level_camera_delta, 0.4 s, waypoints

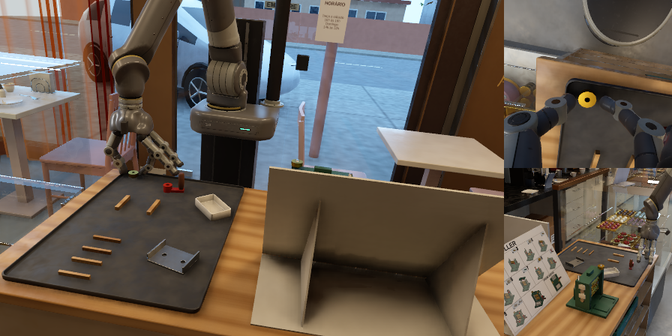R -303 429 941, 0 100 0, 100 0 -1, 33, tips 0 -30 176, 30 125 157, 0 27 178, -30 125 157. Base. Camera 464, 3 39 92, 100 -9 0

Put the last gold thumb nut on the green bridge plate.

R518502500500500500499t500501500i500500500m500500500r500500500 B500500500
